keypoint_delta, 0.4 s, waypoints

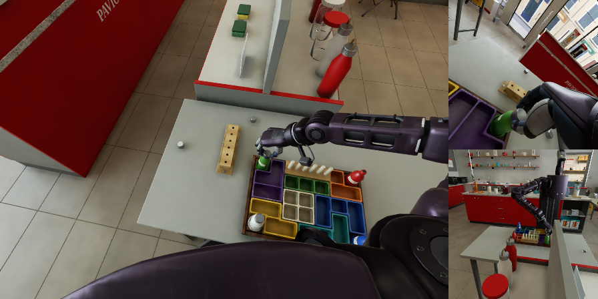R 134 578 304, 0 100 0, -94 0 35, 18, tips 14 22 104, 20 53 105, 5 54 105, -9 36 47, -18 35 43. Base. Camera 698, 0 88 48, 100 0 0

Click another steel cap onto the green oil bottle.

R500501500487501505515501495t500513496i499494498m500494498r500500500l500499500 B500500500
